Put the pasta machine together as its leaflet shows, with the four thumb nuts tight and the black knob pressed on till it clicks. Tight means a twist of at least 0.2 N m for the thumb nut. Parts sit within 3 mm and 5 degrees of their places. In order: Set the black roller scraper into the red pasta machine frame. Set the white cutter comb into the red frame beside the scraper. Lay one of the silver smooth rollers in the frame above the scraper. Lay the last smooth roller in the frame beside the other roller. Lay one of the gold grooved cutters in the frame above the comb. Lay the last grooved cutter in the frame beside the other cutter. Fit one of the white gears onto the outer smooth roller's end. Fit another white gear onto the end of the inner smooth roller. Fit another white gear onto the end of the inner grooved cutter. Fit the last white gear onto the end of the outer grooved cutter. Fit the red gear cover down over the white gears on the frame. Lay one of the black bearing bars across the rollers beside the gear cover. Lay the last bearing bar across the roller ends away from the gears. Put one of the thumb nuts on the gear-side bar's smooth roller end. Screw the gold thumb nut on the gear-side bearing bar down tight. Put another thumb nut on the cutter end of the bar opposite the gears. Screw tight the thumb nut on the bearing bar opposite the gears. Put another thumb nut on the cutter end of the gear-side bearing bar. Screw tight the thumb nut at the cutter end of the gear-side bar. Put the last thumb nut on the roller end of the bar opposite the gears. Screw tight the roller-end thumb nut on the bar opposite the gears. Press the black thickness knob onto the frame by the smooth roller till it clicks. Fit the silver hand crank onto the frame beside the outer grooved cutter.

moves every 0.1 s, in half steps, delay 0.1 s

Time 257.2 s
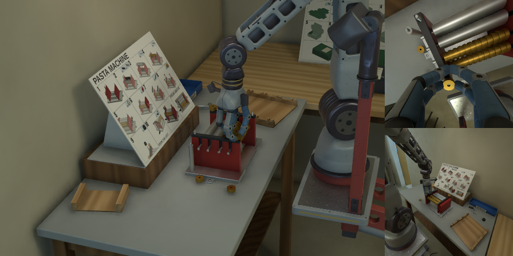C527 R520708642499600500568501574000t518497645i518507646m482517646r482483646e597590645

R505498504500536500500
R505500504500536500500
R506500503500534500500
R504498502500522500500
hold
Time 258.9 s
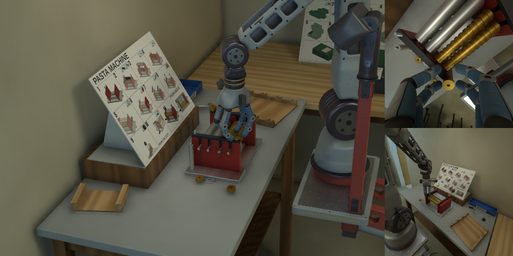C527 R521708643499600500586501552026t518479647i518521647m482522647r482478647e599590645

R502498496499462510500
R502498496500462512500
R501498495500462512500r500501500
R501498495499462510500
R502498496499462510500
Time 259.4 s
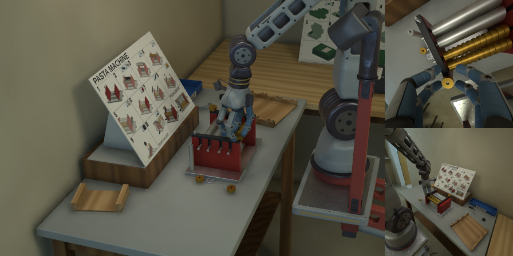C527 R521708642490600498565508575026t518479647i518521647m482521647r482478647e603590645

R501498497500462512500
R501500497502462511500
R501500497499462510500
R502498496499462510500
R501498497500462512500
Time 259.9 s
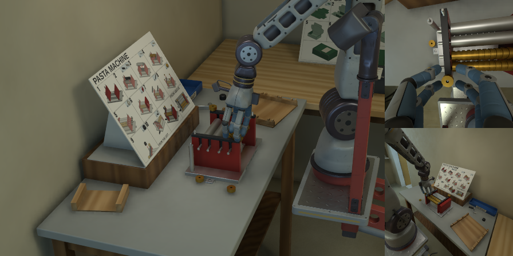C527 R521707641482598492532514594026t518479647i518521647m482521647r482479647e609591645

R501498497502460511500
R501500497501462509500
R501498495499462510500
R500500496499462510500
R501498497500462512500
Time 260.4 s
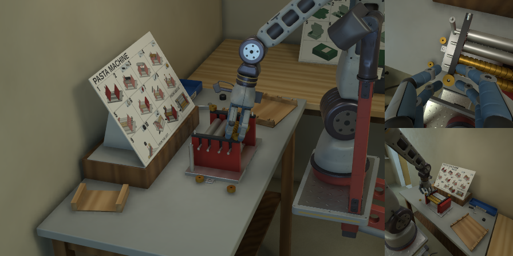C527 R521707640477596485500516599026t518479647i518521647m482521647r482479647e611591645

R501500497499462510500
R502498496499460510500
R501500497501460509500
R501500497502462511500
R500500496500462512500
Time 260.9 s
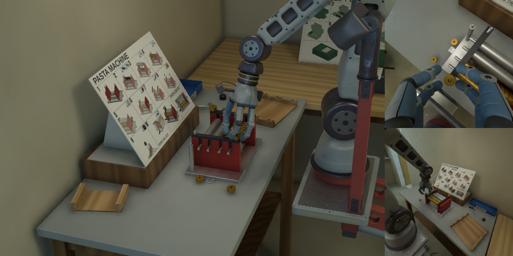C527 R521707638475594475461514591026t518479647i518521647m482521647r482479647e611591644

R500500496499462510500
R501500497499462510500
R499500498501462509500
R500498496501462509500
R500498496499460510500
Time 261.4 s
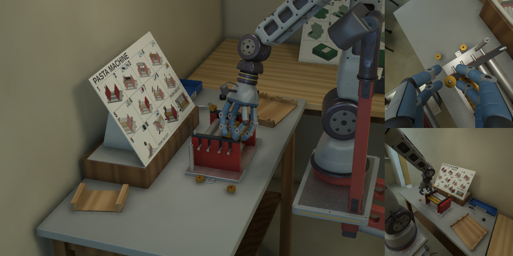C527 R521707637477592467434510575026t518479647i518521647m482521647r482479647e609591643

R500500496500460512500m500500499
R498500497500462512500
R500500496499462510500
R501498497499462510500
R499498494501464509500
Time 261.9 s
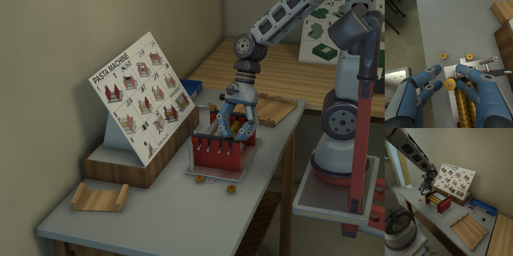C527 R521706636481589459412503547026t518479647i518521647m482522646r482479647e605590644

R492500477501476506500
R491502464
R521500481
R553500516
R537498560
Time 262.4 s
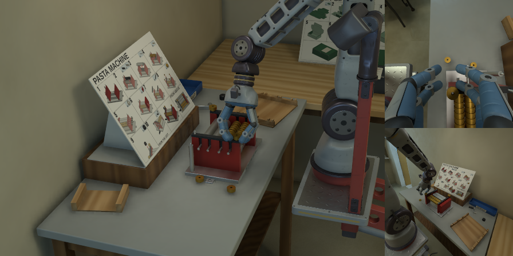C527 R523706632483588456406499534026t518479647i518521647m482524647r482479647e604590644

R497502583m500489498
R449500540m500484497
R426500476m500495499
R456500424m500499500
R497500403m500501501
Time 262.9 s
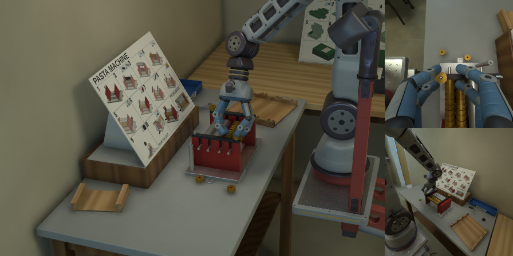C527 R518706639485589457406500533026t518479647i518521647m482520646r482466648e598590646

R546502452r500517498
R572500521r500505499
R536498560
R491502561m500494498r500499500
R481502543m500484496
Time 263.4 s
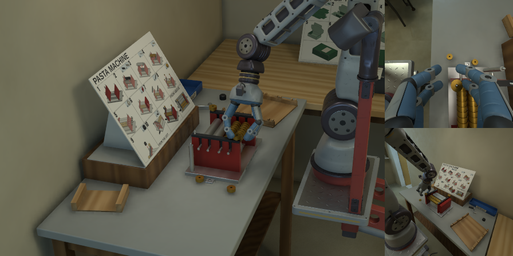C527 R524706638483588456406499534026t518479647i518521647m482526648r482479646e604590644

hold
Rm500498500
Rm500501500
R499500498502500499500
R494502485513500495500m500501500
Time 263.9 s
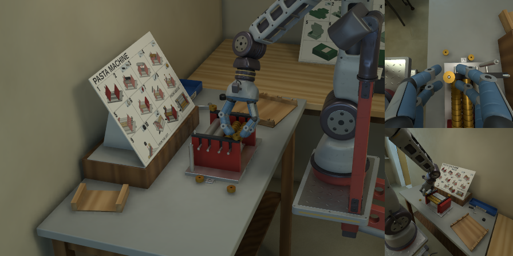C527 R523706639484589457406499534026t518479647i518521647m482520646r482479647e603590644

R490502474526500490500
R490502471534500487500
R494504481534502487500
R496504489534502487500
R496504493532500488500
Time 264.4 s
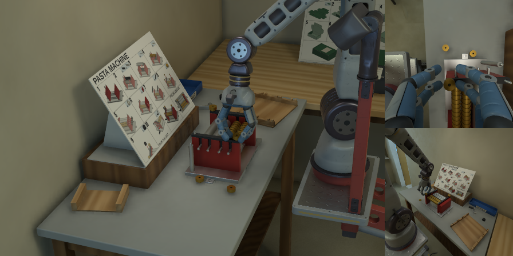C527 R521707635493598480406500535026t518479647i518521647m482521646r482479647e603590645

R497504495529500490500
R498504497523500492500
R499502498513500495500
hold
hold
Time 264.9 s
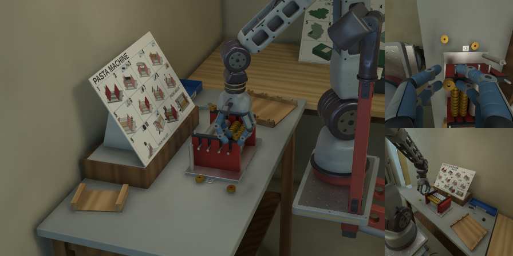C527 R521708635500600500406500534026t518479647i518521647m482521646r482479647e598590645

Rt500509500i500492500m500493501r500508501
Rt500516498i500489499m500486495r500514495
Rt500517497i500489498m500486495r500509497
Ri500488497m500486495r500512497
Ri500491497m500486495r500514495
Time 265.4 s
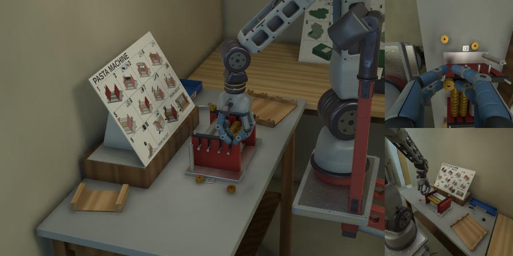C527 R521708635500600500406500534000t518496645i518510645m482517646r482482647e597590645

hold
Ri500494498m500486494
Rt500502499
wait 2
R501500502500506500500t500500502i500500502m500501501r500501500
R501500502500512500500t500501502i500498502
R499500503500516500500t500501501i500496501
R498500501500516500500t500503498i500495497m500493498r500506498
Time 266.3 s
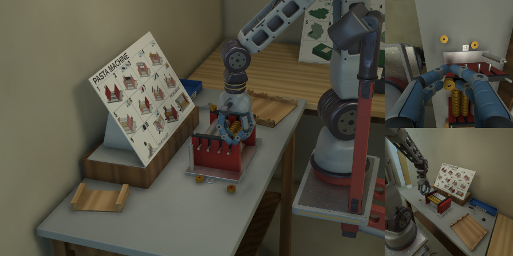C527 R521708635500600500408500538000t518495647i518509647m482519647r482482647e598590645

R498500501500518500500t500511494i500484491m500481493r500518493
R497500502500522500500t500519488i500472482m500469485r500531485
R497500502500528500500t500524484i500465475m500461477r500538478
R495500503500534500500i500466476
R496500505500536500500m500462478
